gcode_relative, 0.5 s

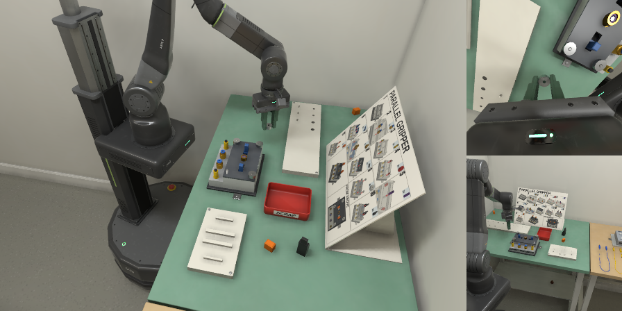R 485 104 98, 0 1 -100, -71 -70 -1, 23. Base. Camera 773 -735 774, -33 65 -68, 89 45 -1

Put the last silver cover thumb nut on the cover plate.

G91 G1 X-23.1 Y-131.3 Z20.8 A-0.2 B-0.2 C13.1 S0.9
